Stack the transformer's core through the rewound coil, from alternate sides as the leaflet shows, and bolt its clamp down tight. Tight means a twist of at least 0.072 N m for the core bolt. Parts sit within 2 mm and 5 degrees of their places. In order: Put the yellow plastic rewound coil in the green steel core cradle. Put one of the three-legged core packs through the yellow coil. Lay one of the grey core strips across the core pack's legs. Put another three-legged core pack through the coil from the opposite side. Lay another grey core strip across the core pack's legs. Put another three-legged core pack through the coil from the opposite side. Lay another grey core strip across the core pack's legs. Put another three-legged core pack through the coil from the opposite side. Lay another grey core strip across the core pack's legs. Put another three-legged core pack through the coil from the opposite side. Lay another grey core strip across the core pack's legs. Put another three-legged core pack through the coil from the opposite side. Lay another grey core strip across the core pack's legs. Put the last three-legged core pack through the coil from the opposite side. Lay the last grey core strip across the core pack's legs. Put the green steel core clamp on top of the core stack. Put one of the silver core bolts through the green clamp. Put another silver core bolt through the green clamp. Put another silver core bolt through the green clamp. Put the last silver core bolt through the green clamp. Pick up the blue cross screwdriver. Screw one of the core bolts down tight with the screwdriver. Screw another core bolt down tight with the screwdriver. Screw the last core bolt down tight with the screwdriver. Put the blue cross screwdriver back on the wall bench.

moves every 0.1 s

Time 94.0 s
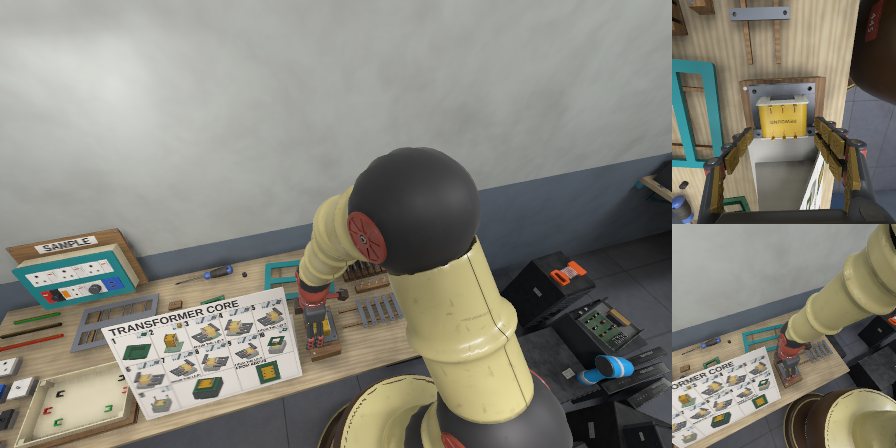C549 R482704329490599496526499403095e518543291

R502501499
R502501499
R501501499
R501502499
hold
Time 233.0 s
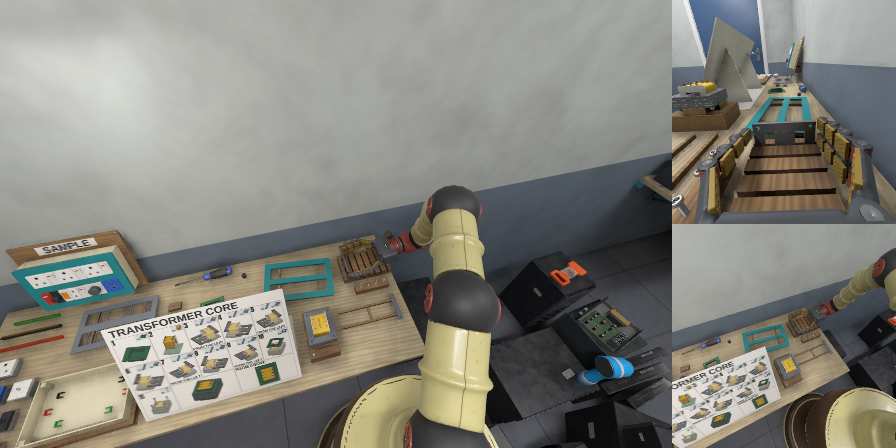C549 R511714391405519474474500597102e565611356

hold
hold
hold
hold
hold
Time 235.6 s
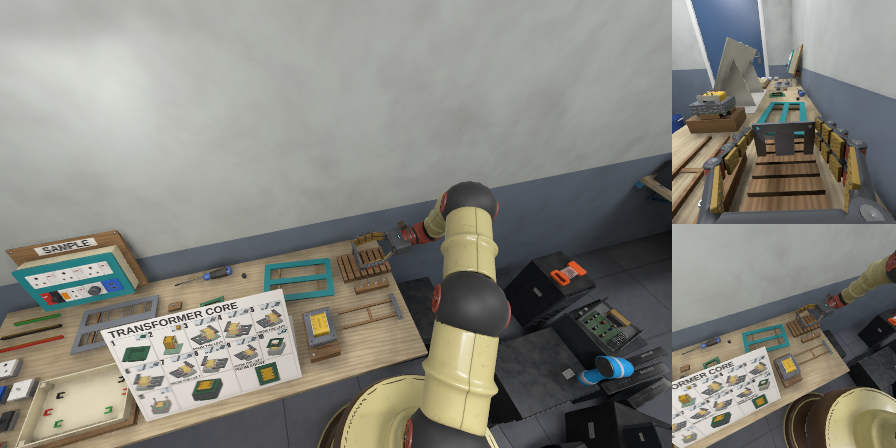C549 R522705394405519474474500597095e572606354

R513499502
R512499502
R509501502
R506503501
R503503500
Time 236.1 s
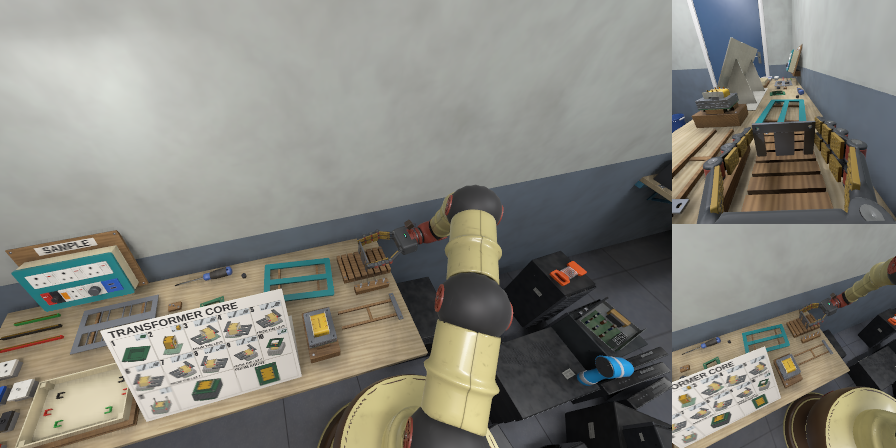C549 R528707395405519474474500597095e575609354

R502502500
R501500499
R501499499
R500499499
hold
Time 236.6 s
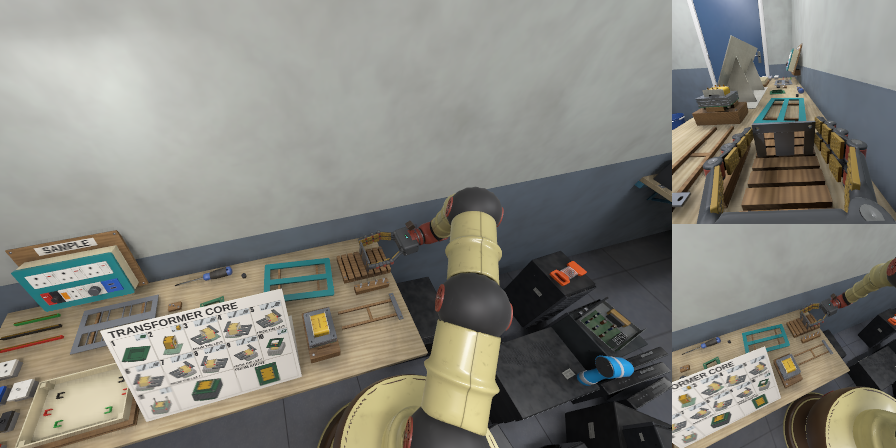C549 R529708396405519474474500597095e576610354

hold
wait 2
R498498498
R498500498
R499501499
R500502499
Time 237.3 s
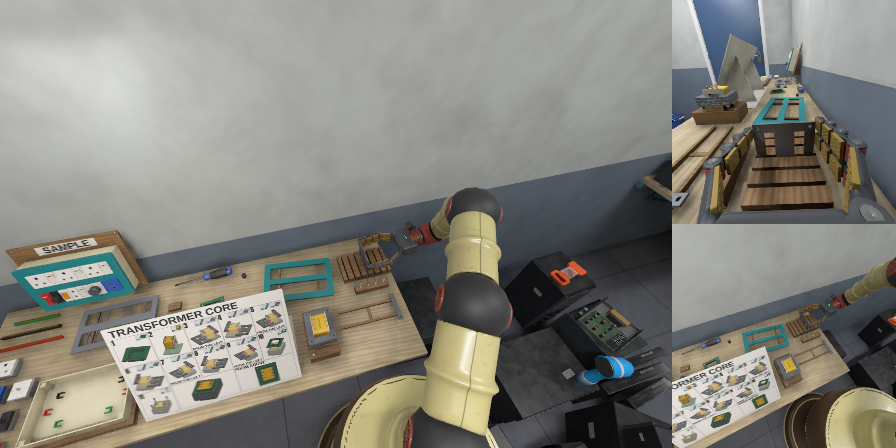C549 R528709396405519474474500597095e575611354

R500501499
hold
R499501499
hold
hold
R499499499
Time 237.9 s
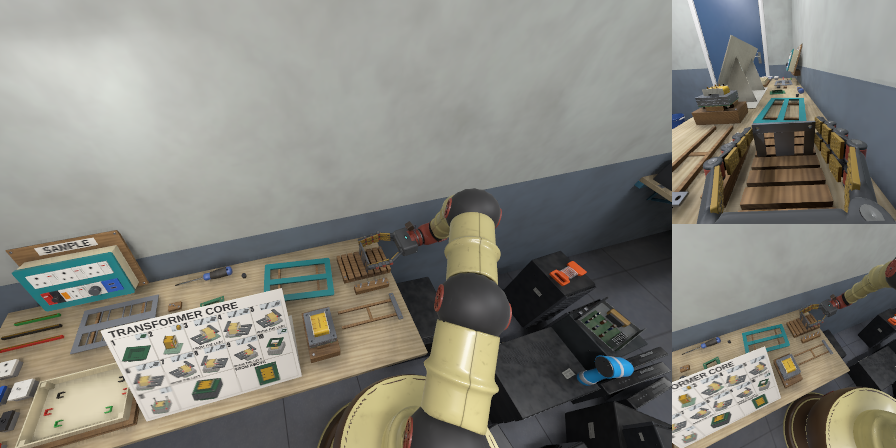C549 R528709396405518474474500597095e575611355

R499498499
hold
hold
R500499498
R500501498
hold
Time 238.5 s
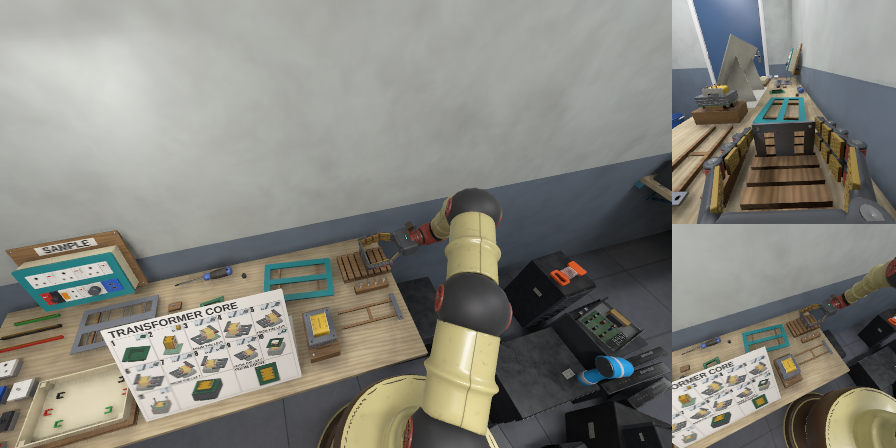C549 R528709396405518475474499597095e576611354

R499501499
hold
R499498499
hold
R500501498
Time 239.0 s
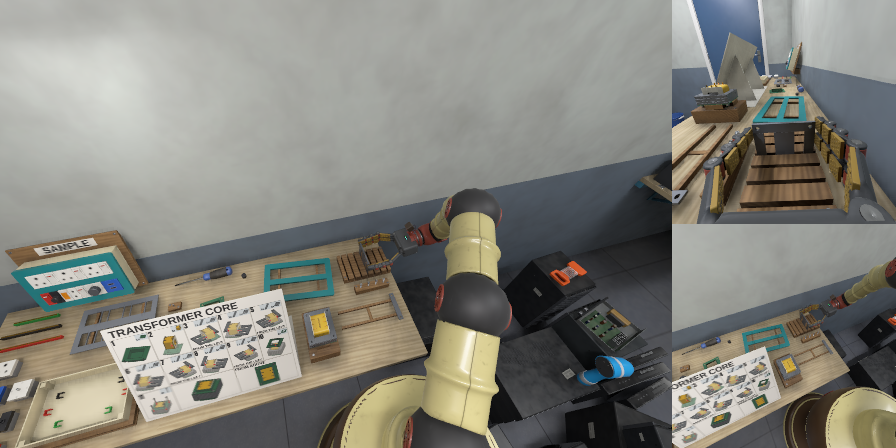C549 R528710396405519475474500597095e575611354

R499504498
R499506499
R499505500
R499504499
R499502499
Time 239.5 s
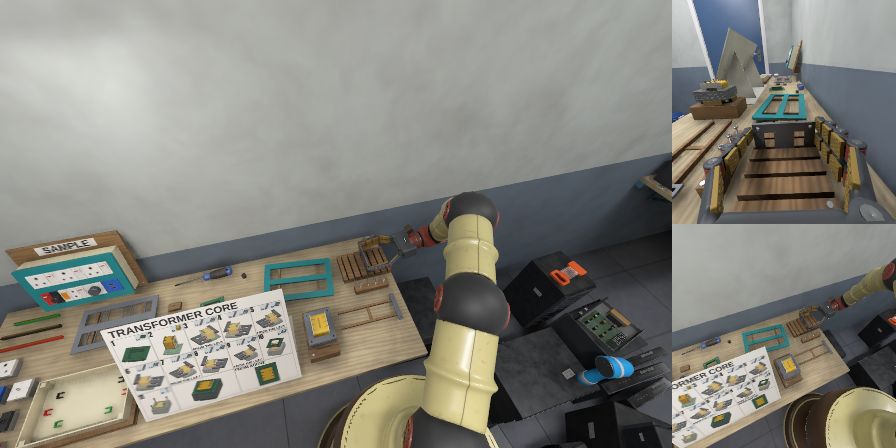C549 R528713396405519474474500597095e576614355

R500501498
R500501498
R499500499
hold
R499498499
hold
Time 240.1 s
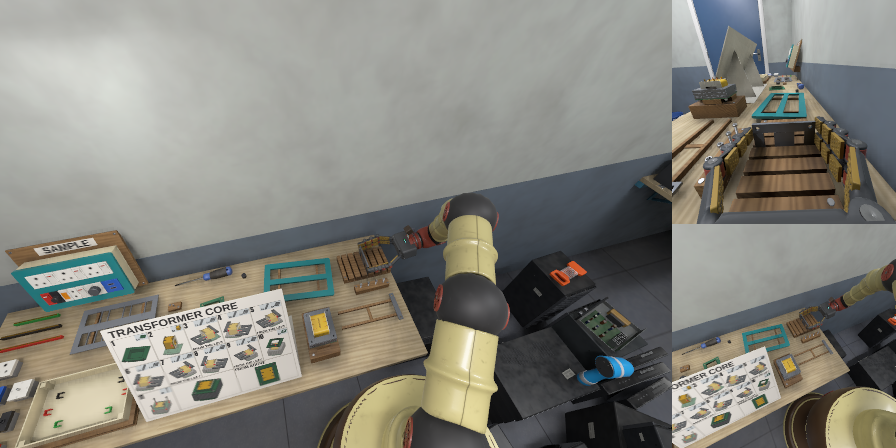C549 R528714396405519474474500597095e576615355

hold
R499498499500500500514
R499498499500500500508
hold
hold
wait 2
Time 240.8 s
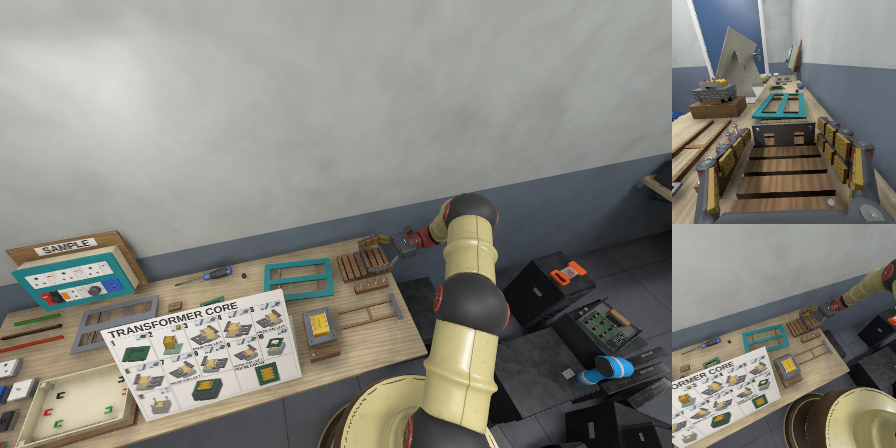C549 R528714396405519474474500597104e576615355

R500499499500500502500
R501499498499500505500
R501500498499500507500
R501499499498500508500
R500499499498500508500
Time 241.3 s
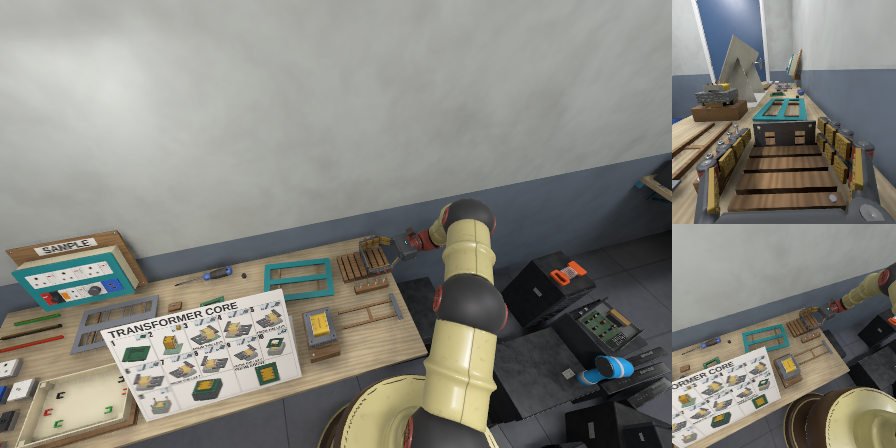C549 R529714396404510474474500597104e577621356

R500498499499500507500
R499498499499500505500
R500498499499501503500
R500499499499501502500
R500498499500500502500
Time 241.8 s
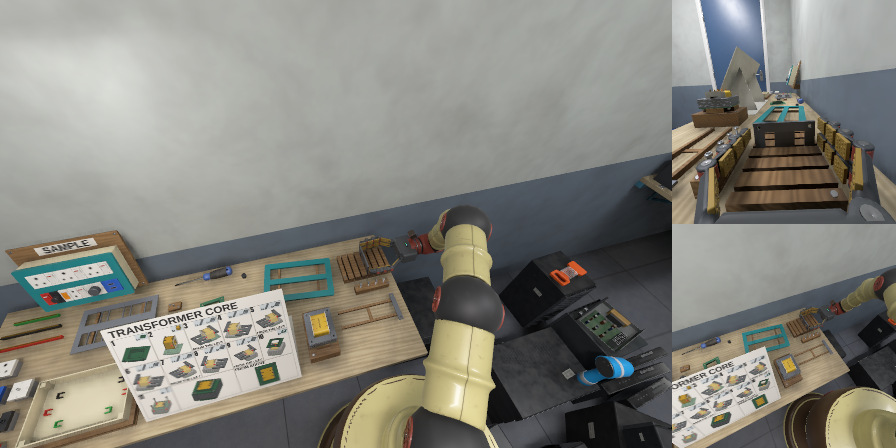C549 R529714396403501474474500597104e578627357

hold
hold
hold
R497499498
R496500498
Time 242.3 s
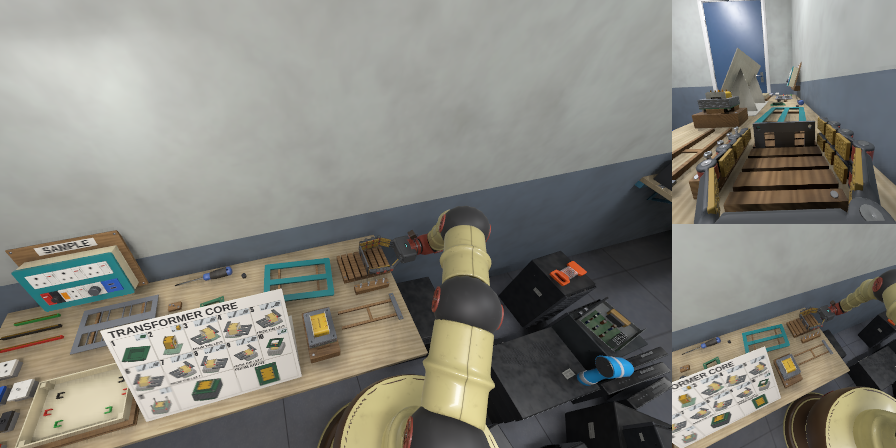C549 R528715396403500474474499597104e577627357

hold
hold
R499498499
hold
R499498499500500500488
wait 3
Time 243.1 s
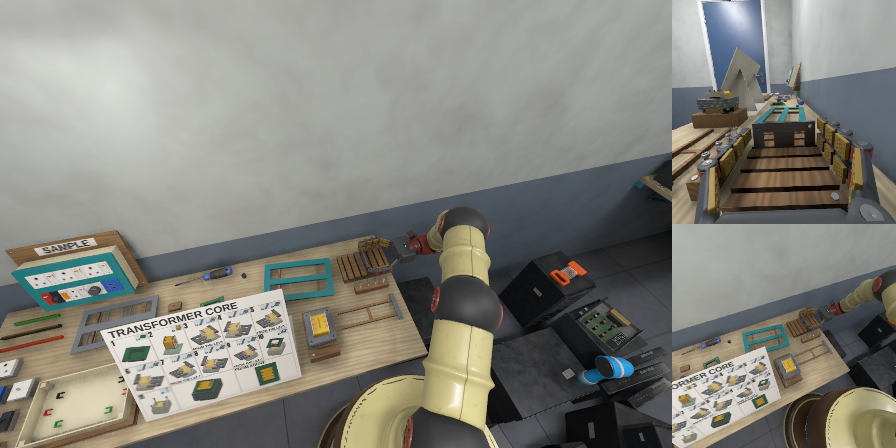C549 R528715396403500474474499597100e577628357

hold
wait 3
R499498499500500500495
hold
hold
hold
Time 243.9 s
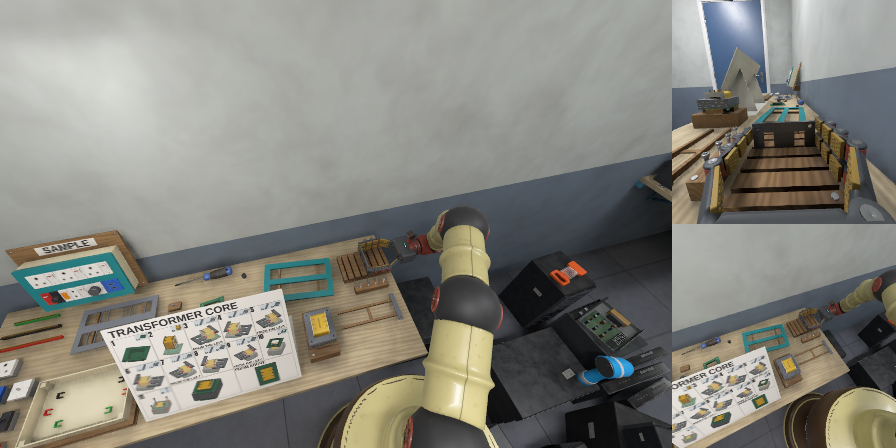C549 R528715396403500474474499597095e577628357

hold
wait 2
R500491498
R500485498
R499480499
R499478498
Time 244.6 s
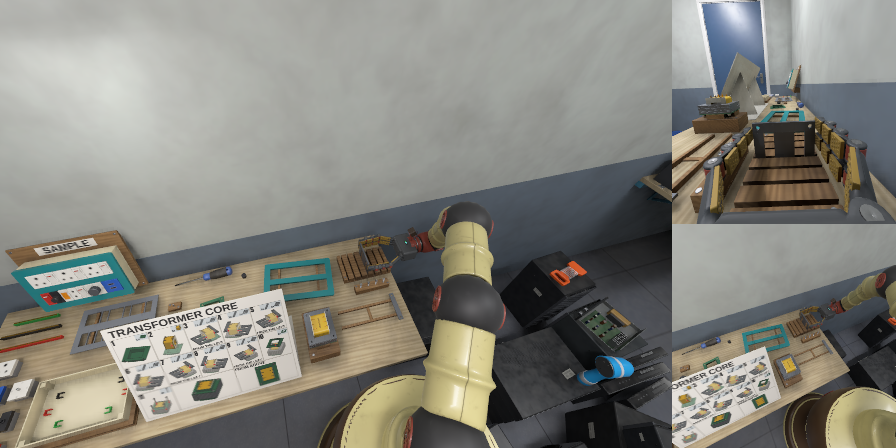C549 R528709395403500474474499597095e577623356

R500472495
R501466492
R500464487
R497468483501500498500
R492476477501500495500
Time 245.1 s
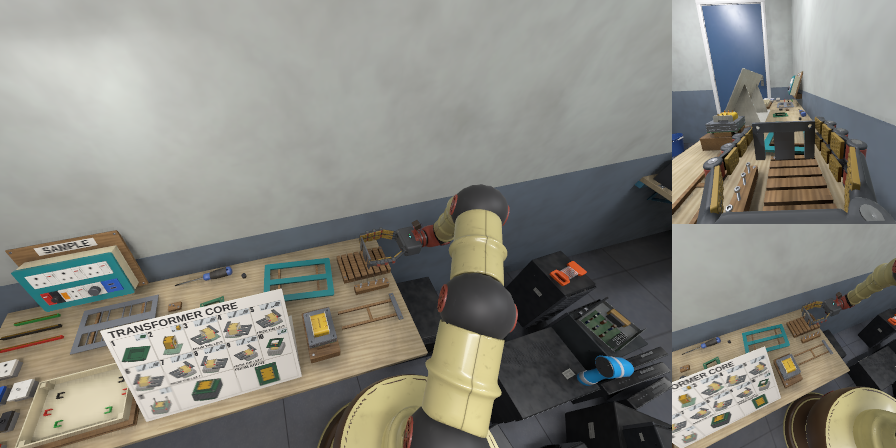C549 R527694390403503475475499597095e576607352

R488482472502499493500
R485486468502499491500
R483488467502499491500
R483488466502499490500
R482489466503499490500
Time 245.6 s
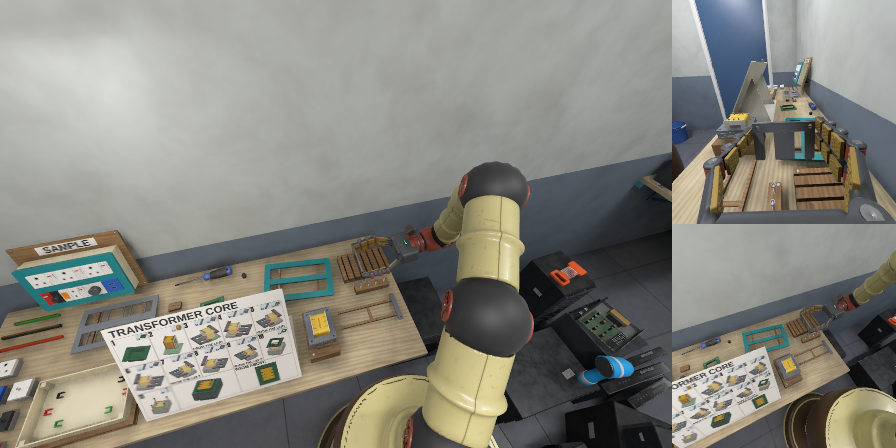C549 R520688374405519476475500597095e571585343

R482488466503499490500
R482489466502499491500
R483488467502500491500
R483488467502500491500
R482489467503499491500
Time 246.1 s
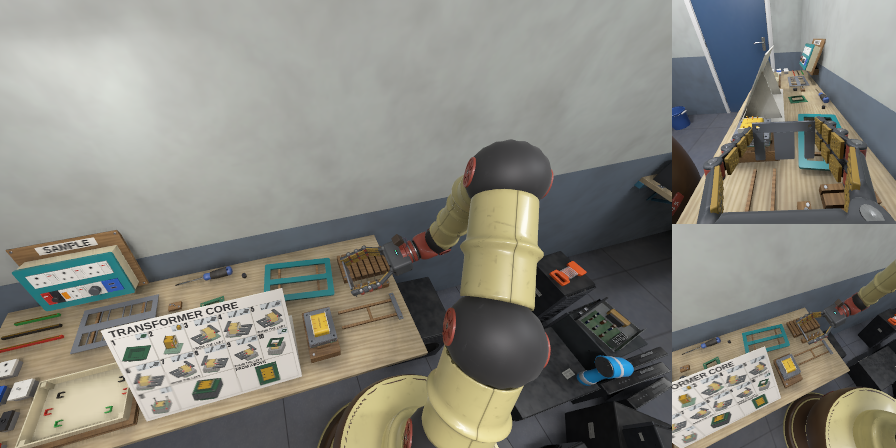C549 R511683357409535477476500597095e564566330

R479490467502499491500
R477493469502499492500
R475496471502500492500
R475498472502500493500
R474497472502500493500
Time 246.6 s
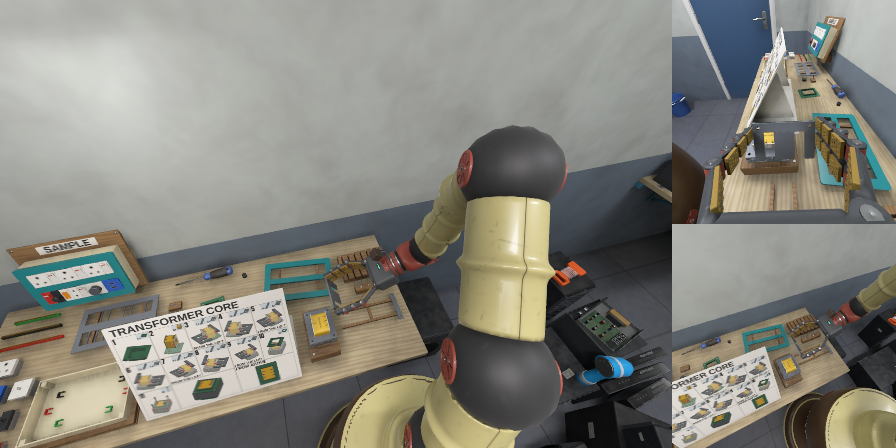C549 R499681342415549479475499597095e553553316

R474497472502500493500
R474497473502500493500
R473498474501499494500
R472500477501499494500
R475502483501500495500
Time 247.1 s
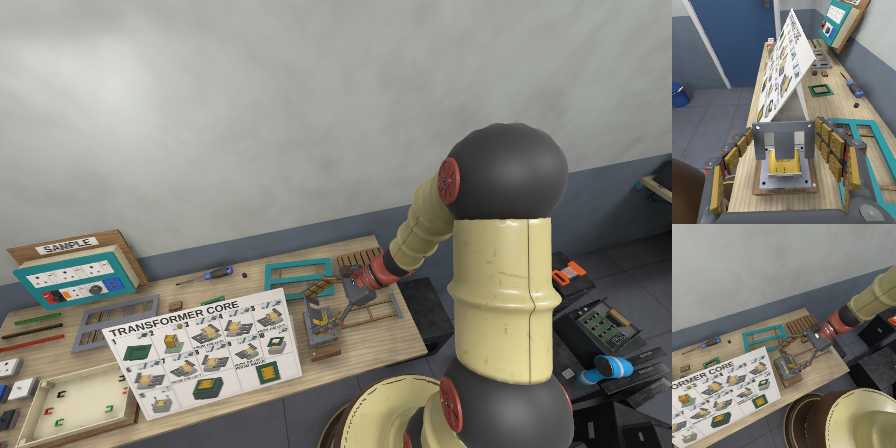C549 R484681330422560479474500597095e542545304

R479503490502500496500
R485502494501500498500
R490500496501500498500
R495499497
R497499497
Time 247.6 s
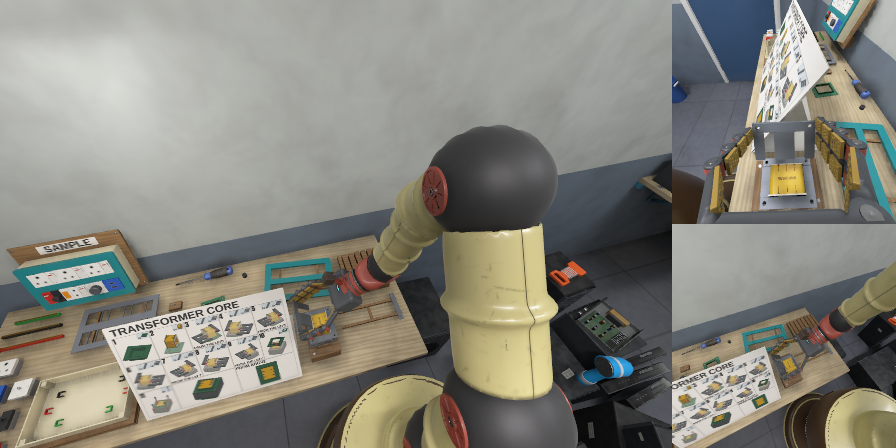C549 R478683327425563481474499597095e537543300

hold
hold
hold
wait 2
R503498500
hold
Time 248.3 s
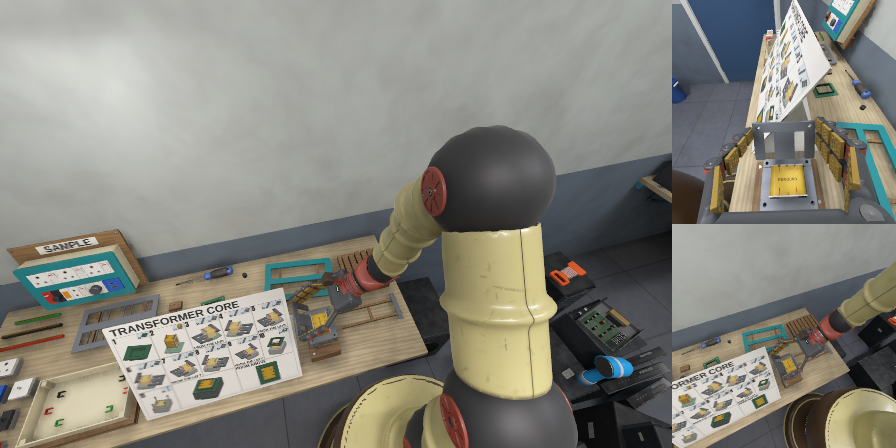C549 R478683327425563481475499597095e537543300

hold
hold
R500503499500500499500
R500507499500500498500
R499509500501500498500
R500508500501500498500
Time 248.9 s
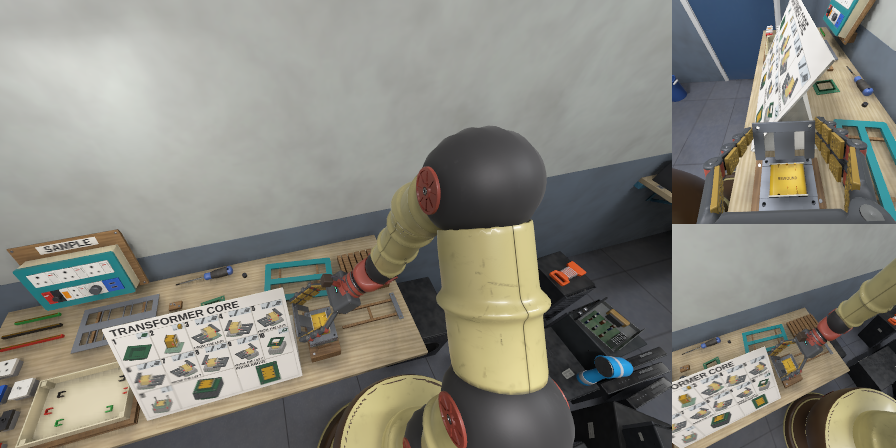C549 R477686327426565481474500597095e536545302

R500508500501500497500
R500508499
R500508499501500498500
R500508499501500497500
R500506499501500496500
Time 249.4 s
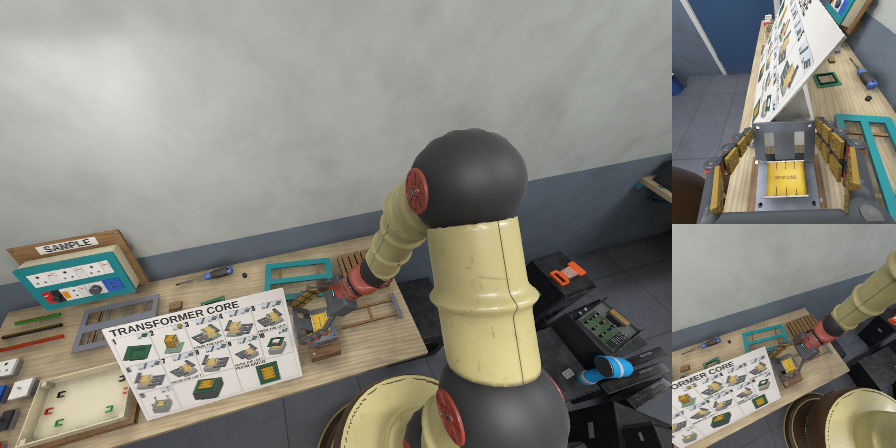C549 R476691327429568481474500597095e534546304

R500505498501500495500
R500504498502500496500
R500503499502500496500
R500502500501500497500
R500501500
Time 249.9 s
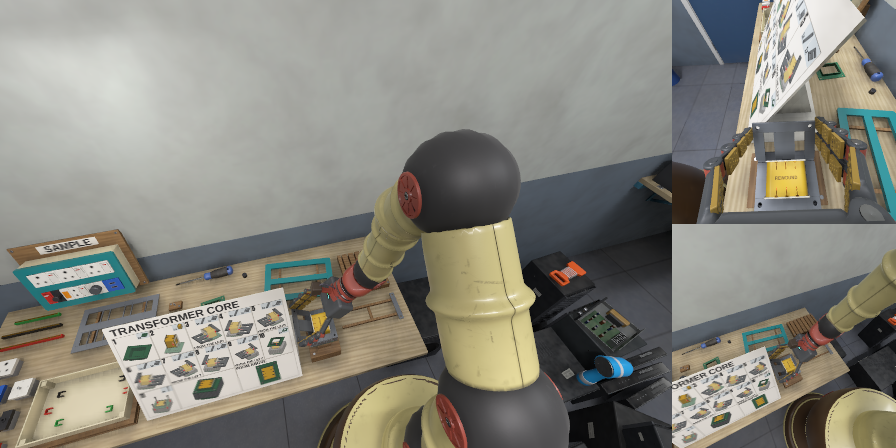C549 R476694327435574483474500597095e531546302

R500500499500500499500
hold
hold
hold
hold
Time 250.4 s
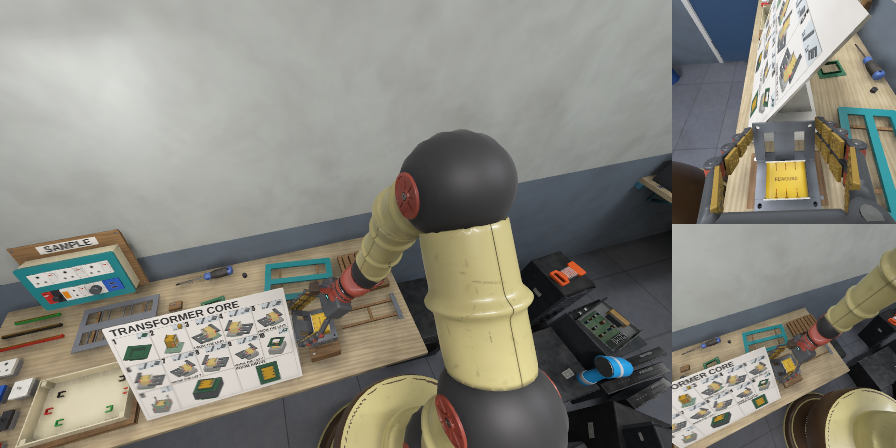C549 R475695327435574483474500597095e531546302

R502499499501500498500
R502500499501499496500
R501499499502499495500
R501499500502499496500
R501499500501499496500
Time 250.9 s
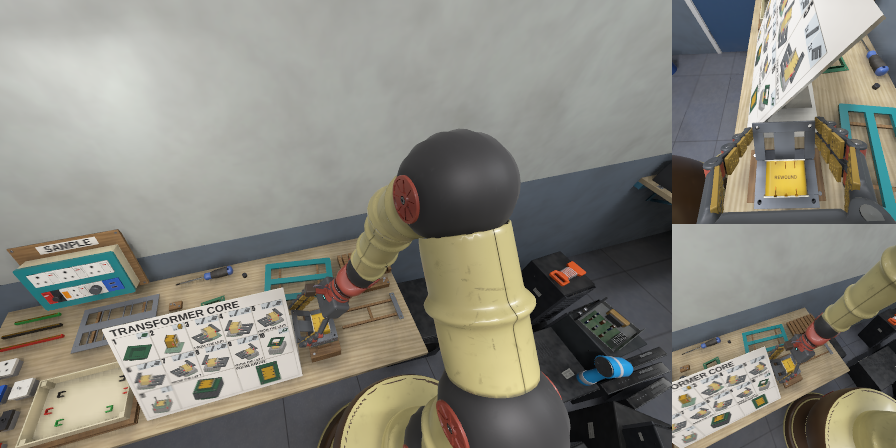C549 R476695327441579484473499596095e530544300

R501500500501499496500
R501500500501499495500
R501499499502499495500
R501499499502499495500
R501499499502499496500
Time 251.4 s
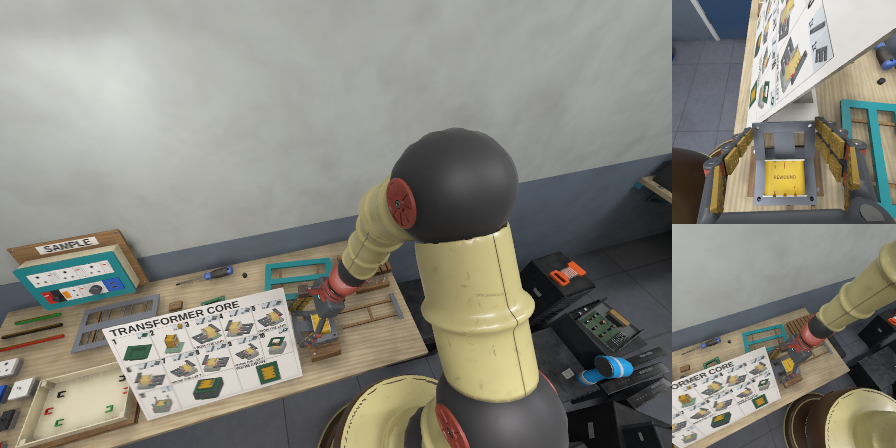C549 R476696327448584485471499596095e528543298

R502499499501499496500
R502499499501499496500
hold
R502498500501500498500
hold
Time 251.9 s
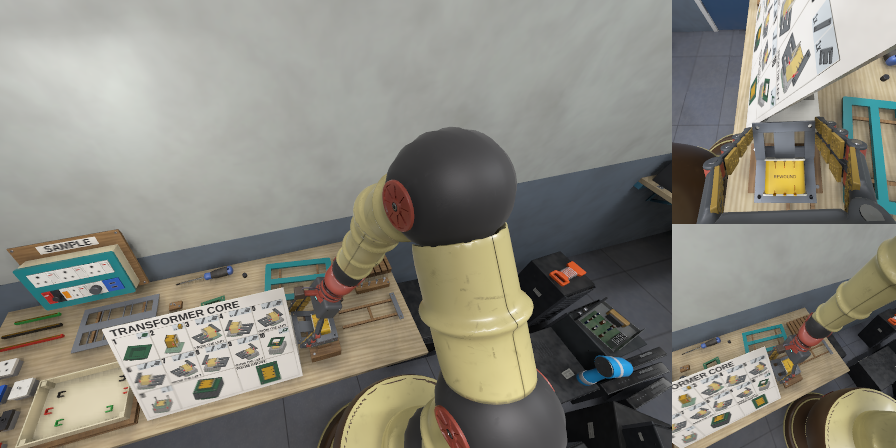C549 R476697327452587486471500596095e527542297

hold
R501498499500500499500
R501499499500500498500
R500499499501500497500
R500499498
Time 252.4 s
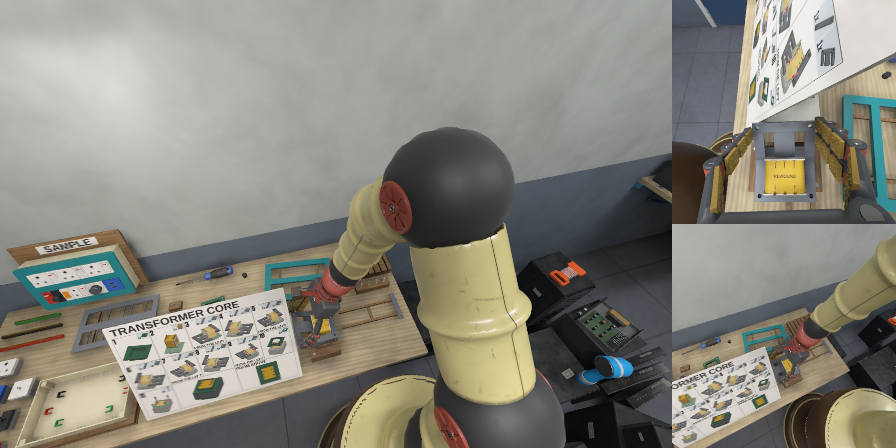C549 R475697326455588486471500596095e526541296

R500499498501499497500
R501499499501499496500
R500499500501500496500
R501499499501500496500
R501499499501500496500
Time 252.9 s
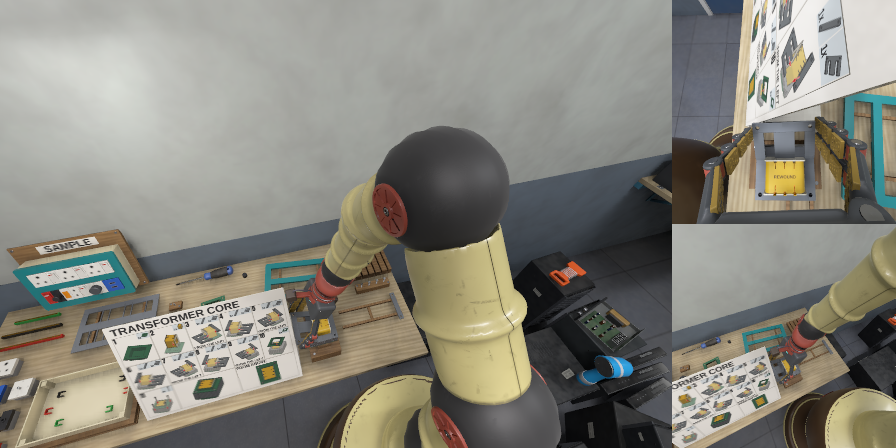C549 R475698326461591488470500595095e524541295

R501499499501500497500
R501499499501500497500
R502499499501500497500
R501499499501500496500
R501499499501500496500
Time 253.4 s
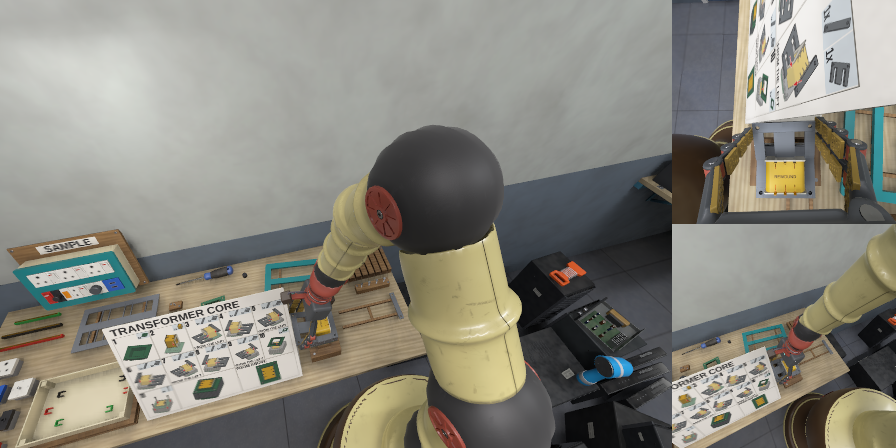C549 R475698326466594489470500595095e522540294

hold
hold
hold
R501498500501500498500
R501499500502500497500
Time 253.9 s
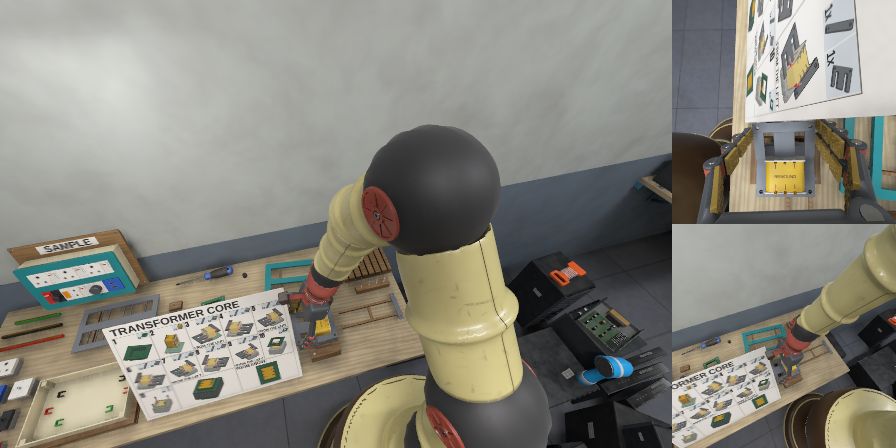C549 R475699326469595490471500596095e521540293

R501499499502500496500
R502499499501500496500
R502499499501500496500
R502499499501500496500
R502499499501500496500
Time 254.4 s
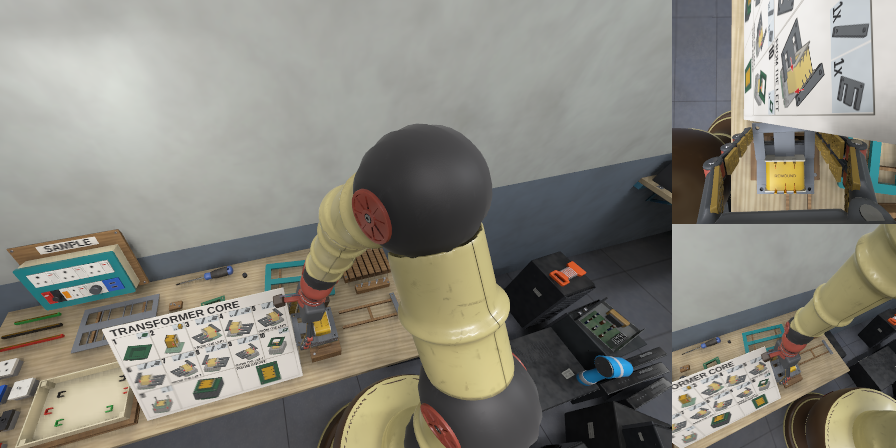C549 R475699326475597493471500596095e519539293

R501499500501500496500
R501499499501500496500
R501499499502500496500
R502499499501500496500
R502499500501500496500
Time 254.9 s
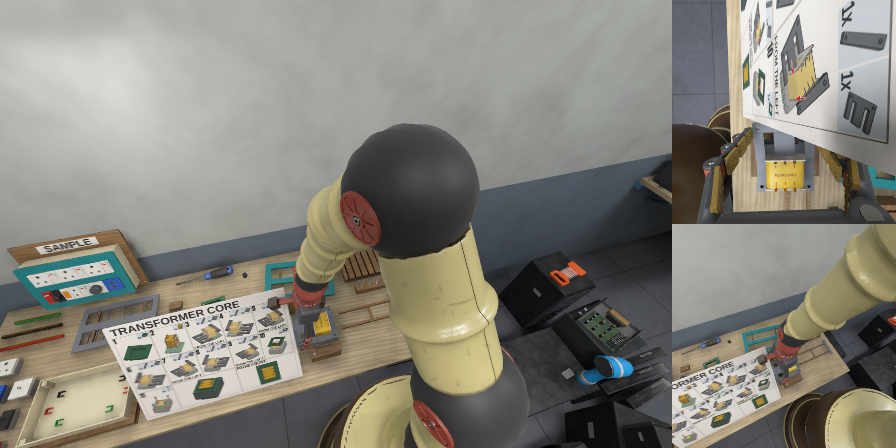C549 R475700326482598494471500596095e516539292

R503499500501500496500
R504499500501501497500
R503499499501501497500
R503499499501501497500
R503499500501500496500
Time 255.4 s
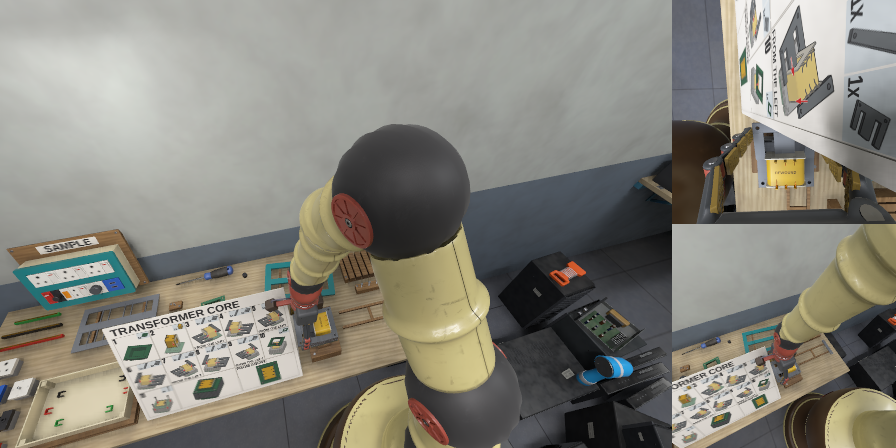C549 R476701327488599497472500596095e515539292

R503499500501500497500
hold
R502498500500500499500
hold
hold
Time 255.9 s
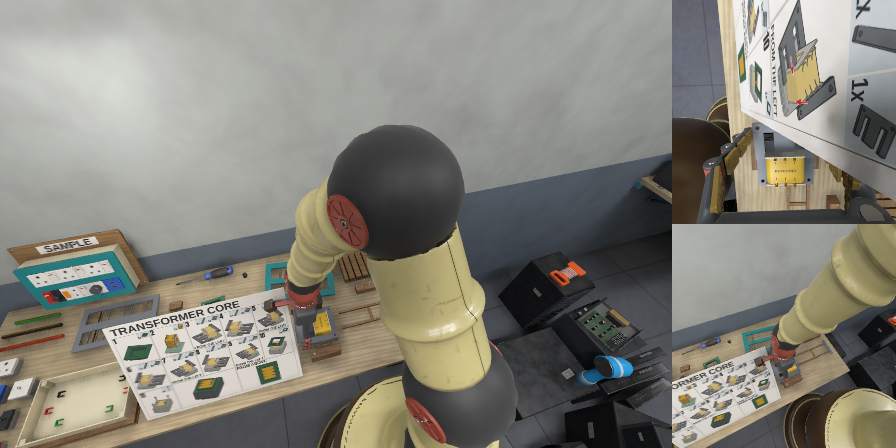C549 R476701327490599497472500596095e514539292

R502498500500500499500
R503499500500501497500
R504499500501501496500
R505499500501501496500
R506499500
